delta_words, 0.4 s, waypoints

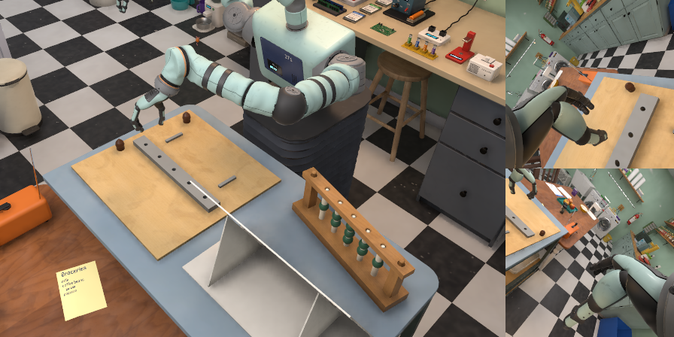R -334 701 1465, 0 100 0, -75 0 -66, 81, tips 13 -10 103, 18 89 104, 3 90 105. L -245 841 1055, 2 100 -1, 92 -1 39, 42, tips 13 -12 105, 18 -67 105, 3 -67 105. Base. Camera 993, 2 69 73, 100 -4 0

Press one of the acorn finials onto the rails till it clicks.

R right 0 L left 106 down 28 away 54 cw 2 tipleft 1 open 1t500500500i500501500m500500500 B500500500
